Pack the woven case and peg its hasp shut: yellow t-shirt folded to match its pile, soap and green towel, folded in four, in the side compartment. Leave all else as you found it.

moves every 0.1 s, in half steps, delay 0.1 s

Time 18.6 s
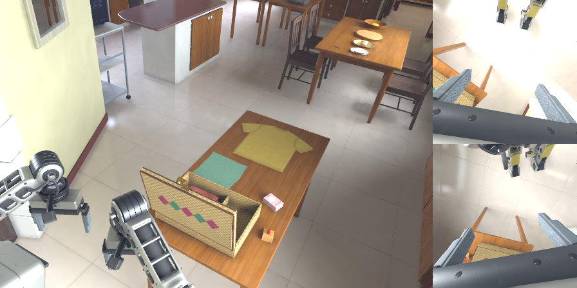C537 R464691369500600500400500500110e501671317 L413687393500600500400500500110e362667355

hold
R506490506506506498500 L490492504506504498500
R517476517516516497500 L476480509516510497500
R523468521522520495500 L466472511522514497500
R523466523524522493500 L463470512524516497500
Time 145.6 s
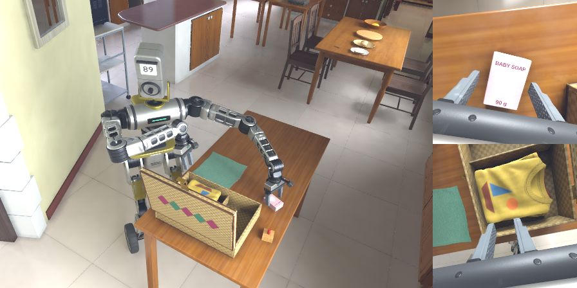C537 R489767554523596486450500414031e417723523 L602817551511598487424500435085e564745621

hold
hold
L500500500500500500495
hold
L500500500500500500495
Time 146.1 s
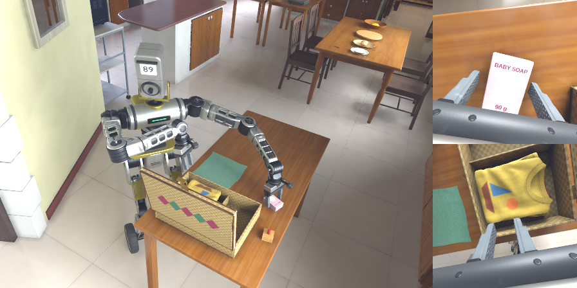C537 R489767554523596486450500414031e417723523 L603819551511598487424500435080e564746620

hold
L500500500500500500495
hold
L500500500500500500495
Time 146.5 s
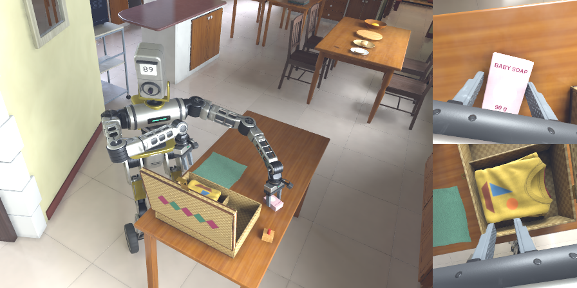C537 R489767554523596486450500414031e417723523 L603819551511598487424500435070e564746620

hold
L500500500500500500495
hold
L500500500500500500495
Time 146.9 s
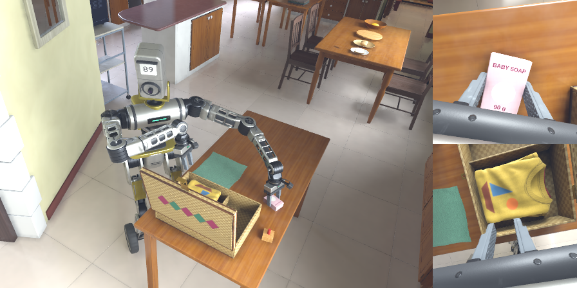C537 R489767554523596486450500414031e417723523 L603819551511598487424500435060e564746620

hold
L500500500500500500495
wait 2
L498470500
L496440500e507468518
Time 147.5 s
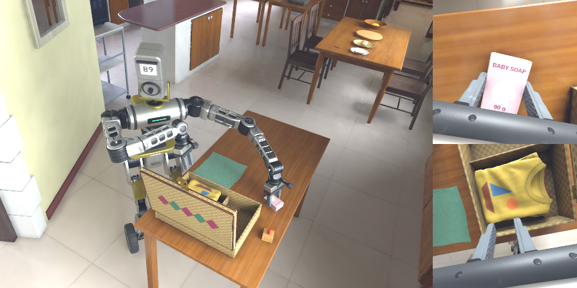C537 R489767554523596486450500414031e417723523 L602819551511599487424500435059e564746620

L494426500e507462520
L490430500500500500500
L480438493500498500500
L466446489500494500500
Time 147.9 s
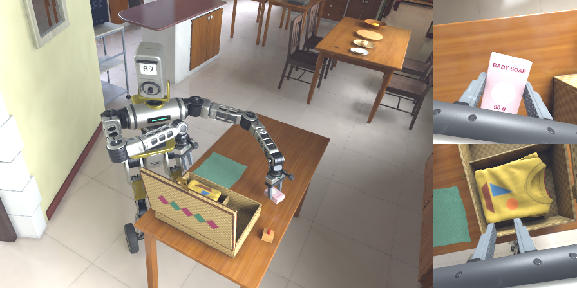C537 R489767554523596486450500413031e417723523 L601803551512598486424500435059e565740623

L461450486500492500500
L459450484500492500500
L459450482500492502500
L459454482500492500500
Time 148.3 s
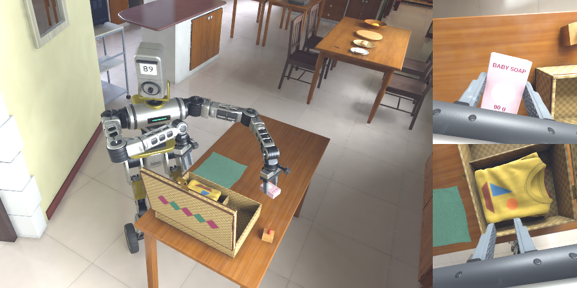C537 R489767554523596487450500414031e417723523 L592792548513598487428500431059e566736624

L453468476500492500500
L445482472500490500500
L443492468500488500500
L443494468500488502500
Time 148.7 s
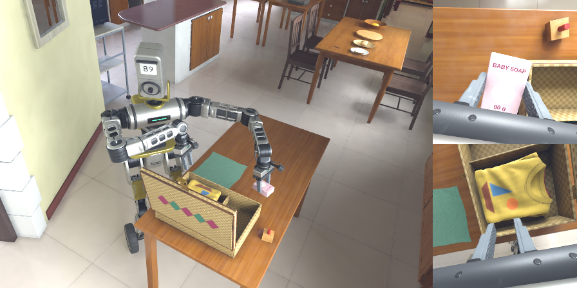C537 R489767554523596486450500414031e417723523 L581786542514598488433500426059e565733621

L445492470500488502500
L443492470500488500500
L443492466500488500500e488490461
L443492466500488500500
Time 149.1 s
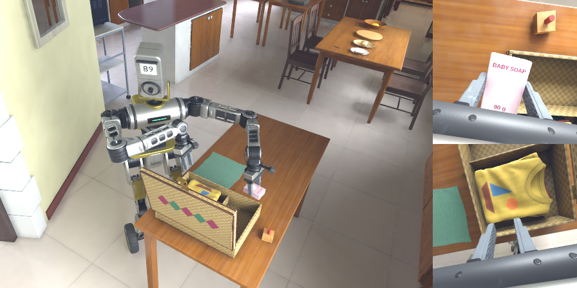C537 R489767554523596486450500414031e417723523 L569785535514598489440500420059e563733615

L451502468500490500500
L459516470500494500500
L465522470500494500500
L467520471500494500500
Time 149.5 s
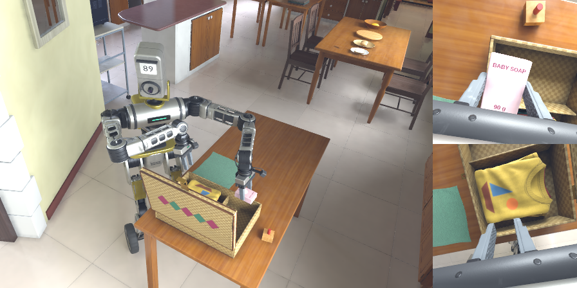C537 R489767554523596486450500414031e417722523 L559786529515598490446500416059e560732606

L465518470500494500500
L467516473500494500500
L481508483
L494502496
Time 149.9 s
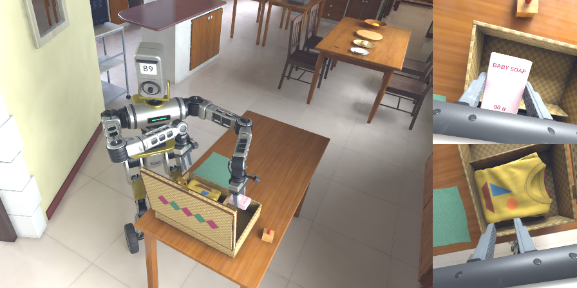C537 R489767554523596486450500414031e417722523 L552790522515598491450500414059e556734599

hold
hold
L500528498
L500558496
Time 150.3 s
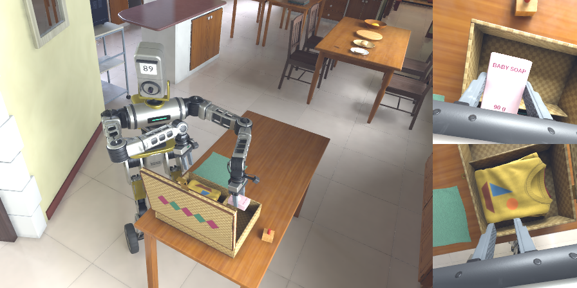C537 R489767554523596486450500413031e417722523 L552791522515598491450500414059e556735598

L500572498
L500568500
L500566500
L498564498
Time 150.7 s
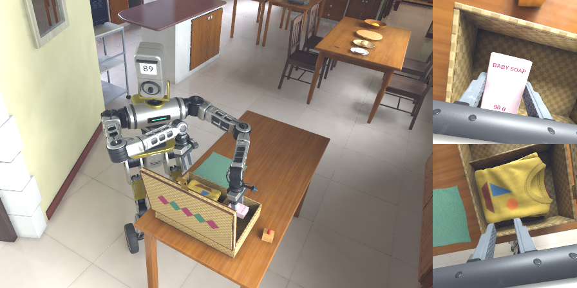C537 R489767554523596486450500414031e417722523 L552806522515598491450500414059e554741598

L498546498
L500524500
L502514500
L500514502
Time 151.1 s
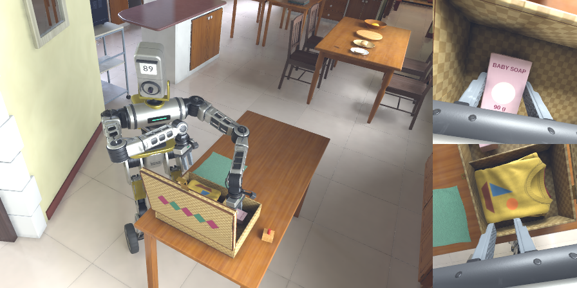C537 R489767554523596486450500414031e417722523 L552815522515598491450500414059e553745597

hold
L500502500
hold
hold
L500502500
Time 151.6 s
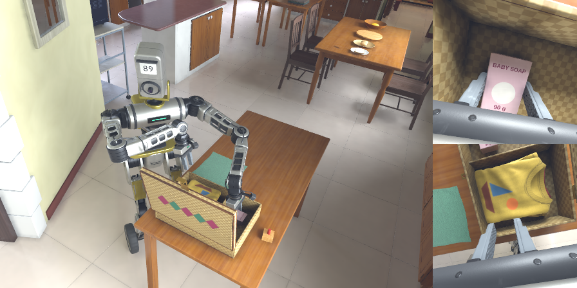C537 R489767554523596486450500414031e417722523 L552816522515598491450500414059e552746597

L500506500
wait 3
L500502502
hold
hold
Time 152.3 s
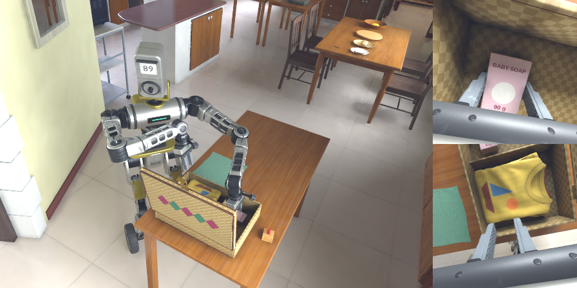C537 R489767554523596486450500414031e417722523 L551817522515598491450500414059e552747597

L500504500500500500516
L500502500
hold
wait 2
L500496500
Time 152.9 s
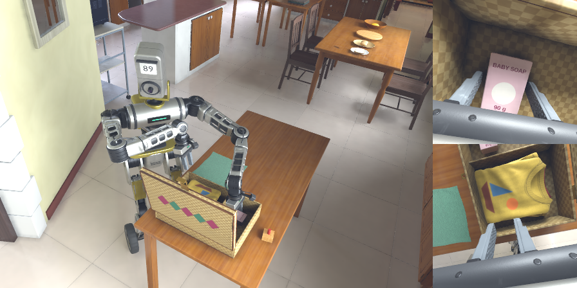C537 R489767554523596486450500414031e417722523 L551818522515598491450500414075e552747597

hold
hold
hold
L498474502
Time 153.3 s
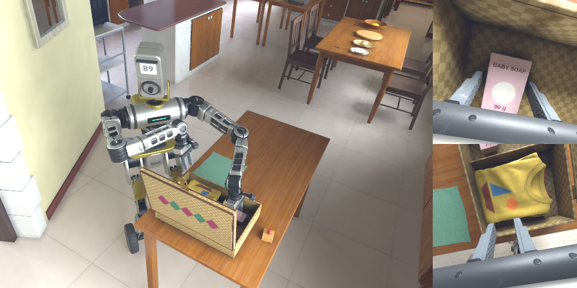C537 R489767554523596486450500414031e417722523 L551817522515598491450500414075e552747597

L494450504
L492438504
L492438504
L496428508502500502500e512464511
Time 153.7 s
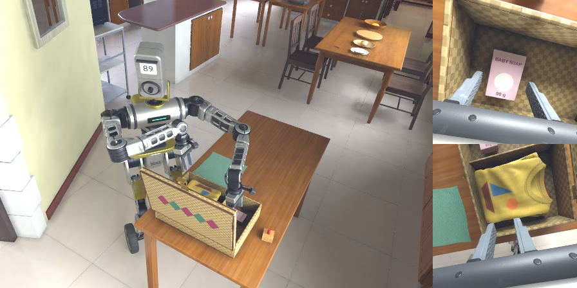C537 R489767554523596486450500414031e417722523 L550807523515598491450500414075e554743598

L495416514502500504500e513456513
L495410516502500504500
L497414514504500504500
L500448508
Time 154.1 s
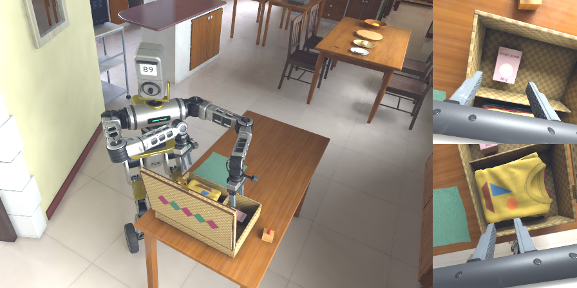C537 R489767554523596486450500414031e417723523 L549788526513599492450500414075e557735601

L500482502
hold
L500502500
hold
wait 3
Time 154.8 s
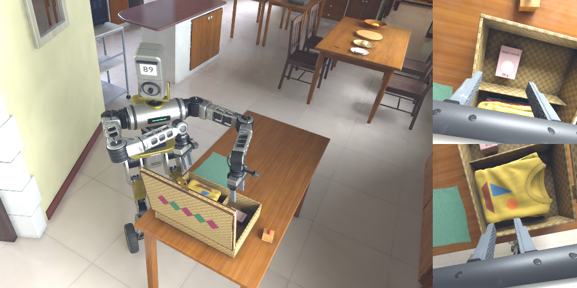C537 R489767554523596486450500414031e417723523 L549784526512599493450500414075e557732601

hold
R494506508500488504505 L491500528500488502495
R489510514502476508500 L482496555500476504500
R489512516502472508500 L479494565500472504495
R489512514500472508500 L477494565500472506500
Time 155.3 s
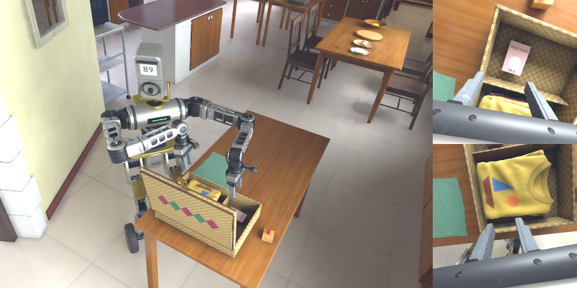C537 R488768556521597490460499408036e417724523 L547784534511599494460499408065e559732605

R487514515500472508500 L475496567500472506495
R487512517502472508500 L477496569502472504500
R487512517502474508500 L477494569502472504495
R487512515500474508503 L475492567502472506500
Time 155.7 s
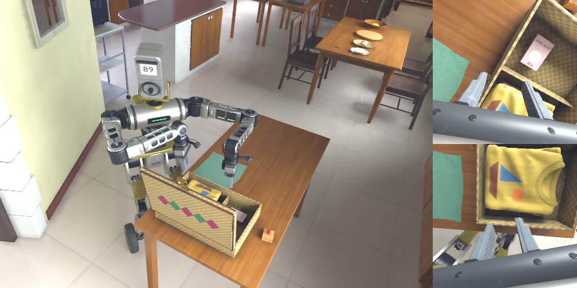C537 R485771559517598494480497402036e417725523 L542783549509599496480498402055e564732616

R487512515500472508500 L475492565500472506495
R487512515502472508494 L475494565500472504500
R487514515502474508500 L475494565502472504495
R487514513500472508500 L475492565502472506500
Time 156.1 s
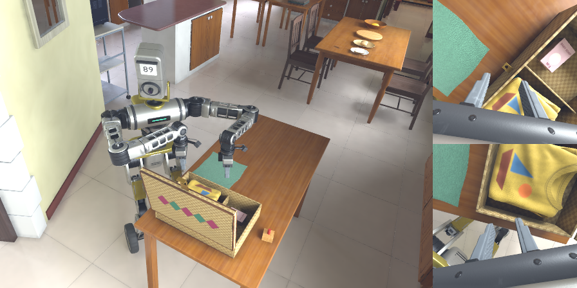C537 R483773562512599497499497400035e418727523 L537781561507600497499497400050e566732627

R487512513500472508500 L473490567502474506495e502492550
R487510515500472508500 L473490567502474504500e502488550
R485512515500474508500 L473490565502472504495
R487512515502474508500 L475492565502472506500
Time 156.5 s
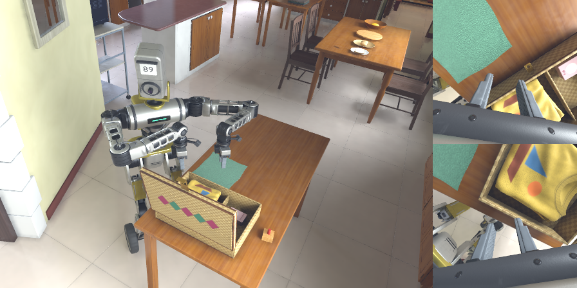C537 R480777566506600499522498403033e419728523 L531779578504600499522498403035e567731638

R487512515502472508500 L475492565500472506500
R489512514500474508500 L477494561500474504500
R494508508500484506500 L484496539502484502500
R498502502
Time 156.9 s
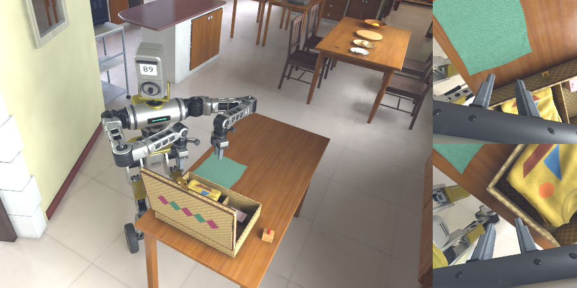C537 R478779569500600500541500409033e421729524 L526777591501600499541499409035e567731650

L500500500502500502503
hold
hold
L500500500500500500495
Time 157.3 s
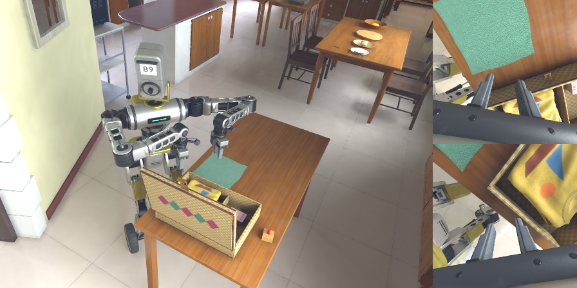C537 R477779569500600500541500409033e421729524 L526777592500600500542500409038e566731651

R500500500
hold
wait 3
L500498498
R500498500
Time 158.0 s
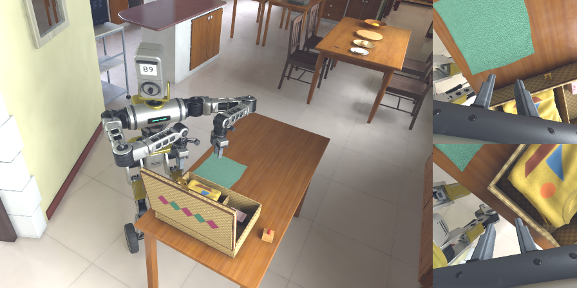C537 R477779569500600500541500409033e421729524 L526777592500600500542500409033e566731651

hold
hold
hold
B500500503
B500500512
